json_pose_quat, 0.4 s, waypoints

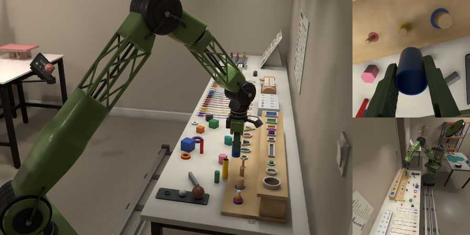R 852 -106 144, 0 0 -100, -79 -61 0, 32. Base. Camera -154 -983 826, 58 72 -38, 78 -63 0
{"arm": {"position": [0.852, -0.106, 0.144], "rotation": [0.001, -0.898, 0.441, -0.001], "gripper": 0.032}, "base": [0.000, 0.000, 0.000]}

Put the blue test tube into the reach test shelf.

{"arm": {"position": [0.815, -0.166, 0.119], "rotation": [-0.001, -0.898, 0.441, -0.001], "gripper": 0.024}}
